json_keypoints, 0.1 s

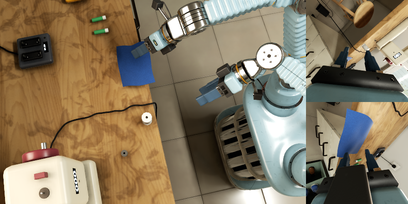R 600 -325 65, 64 -11 -76, 69 54 49, 50. L 449 -134 67, 78 13 -62, 43 61 67, 50. Camera 647 85 920, -5 -26 -96, -98 21 -1
{"right": {"points": [523.7, -311.3, 156.1, 576.2, -343.3, 47.3, 623.9, -306.1, 81.7]}, "left": {"points": [356.0, -149.8, 140.7, 464.1, -113.3, 89.8, 434.1, -155.7, 43.5]}}

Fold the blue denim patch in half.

{"right": {"points": [480.6, -334.6, 142.4, 554.6, -349.2, 42.8, 593.7, -318.9, 91.7]}, "left": {"points": [367.9, -173.3, 94.1, 488.9, -154.8, 69.2, 462.0, -185.2, 12.7]}}
